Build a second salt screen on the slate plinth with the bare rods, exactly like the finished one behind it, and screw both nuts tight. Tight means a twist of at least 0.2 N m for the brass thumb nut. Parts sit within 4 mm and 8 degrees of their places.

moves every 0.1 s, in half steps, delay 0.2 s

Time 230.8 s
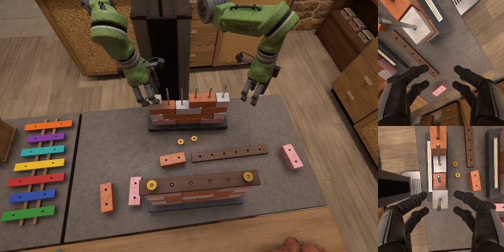C562 R472632358527596501506499400051t518466646i518533646m482534646r482466646e427596423 L561639361505599487557508582049t518533646i518468646m482468646r482532646e525605432

R468446424498496508500
R461468402496496507500
R460486397496496507500
R460502397496496507500
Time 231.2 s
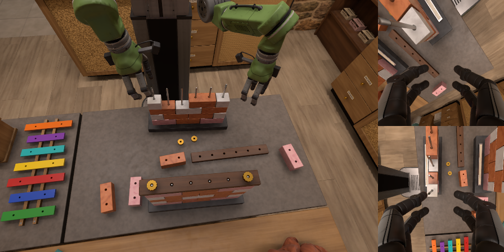C562 R468616346521598500509498400051t518466646i518533646m482534646r482466646e432587410 L561639361505599487557508582049t518533646i518468646m482468646r482532646e525605433

R463512399496496507500
R476532404495496509500e511500424
R494554413495496509500e513504437
R517576434495496509500
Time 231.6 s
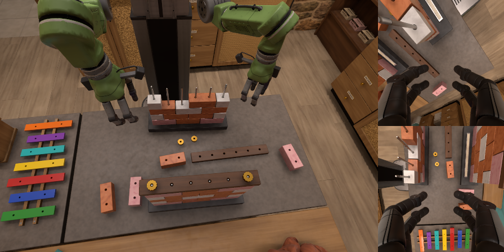C562 R460618324516599500512498401051t518466646i518533646m482534646r482466646e434584392 L561639361505599487557508581049t518533646i518468646m482468646r482532646e525605433

R536588458495496509500
R551592482495494509500
R558594501494496508500
R563594513495496509500
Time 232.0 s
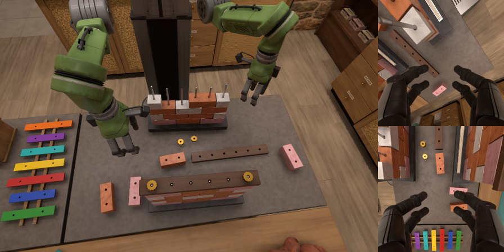C562 R464634311509600501516499401052t518466646i518533646m482534646r482466646e439589383 L561639361505599487557508582049t518533646i518468646m482468646r482532646e525605433

R565596519496494507500
R564596520497496505500
R561596521497498505500
R556588518498498504500
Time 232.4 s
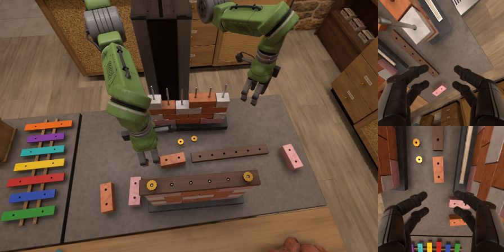C562 R476652312504600500519500402052t518466646i518533646m482534646r482466646e444594383 L561639361505599487557508582049t518533646i518468646m482468646r482532646e525605433

R547580518
R531566514
R516550508498500499500
R504526505
